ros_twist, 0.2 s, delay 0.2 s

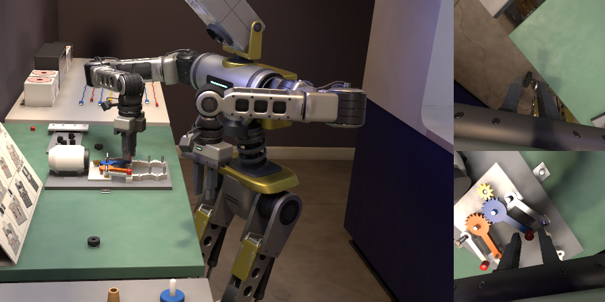R 312 -148 955, 0 0 -100, -82 -57 0, 29. L 400 320 1032, 0 0 -100, 14 -99 0, 26. Base. Camera 1149 1247 1547, -62 -71 -33, -77 64 7

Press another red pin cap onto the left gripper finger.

right_twist: {linear: {x: 0.091, y: -0.056, z: 0.122}, angular: {x: 0.00, y: 0.00, z: 0.00}}
right_gripper: {position: 0.029}
left_twist: {linear: {x: 0.000, y: 0.000, z: 0.000}, angular: {x: 0.00, y: 0.00, z: 0.00}}
left_gripper: {position: 0.026}
cmd_vel: {linear: {x: 0.000, y: 0.000}, angular: {z: 0.00}}
